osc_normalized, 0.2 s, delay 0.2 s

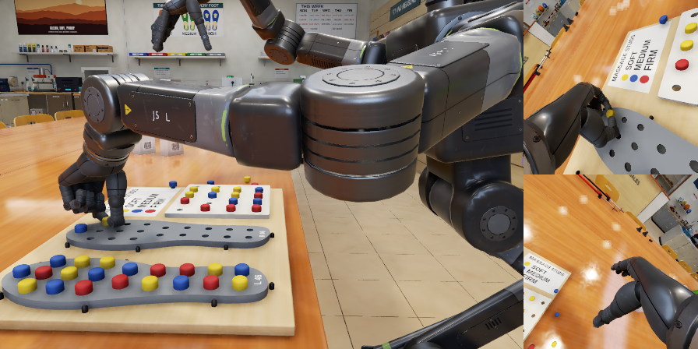R 582 -117 323, 0 0 -100, 100 0 0, 96, tips 15 -12 123, 21 106 124, 4 106 125, -13 107 122, -28 104 102. L 622 228 17, 0 0 -100, -78 63 0, 5, tips 18 -32 106, 18 -60 108, 7 -44 68, -10 -41 61, -22 -40 55. Camera 346 770 230, 6 -97 -22, -100 -6 1

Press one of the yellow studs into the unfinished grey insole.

[0.000, 0.000, 0.000, 0.000, 0.000, 0.000, -1.00, 0.000, 0.000, 0.000, 0.000, 0.000, 0.000, 0.000, 0.000, 0.000, 0.000, 0.000, 0.000, 0.000, 0.000, 0.000, 0.000, -0.002, 0.002, 0.000, 0.000, 0.000, 0.94, 0.000, 0.000, 0.000, 0.000, 0.000, 0.000, 0.000, 0.000, 0.000, 0.000, 0.000, 0.000, 0.000, 0.000, 0.000]
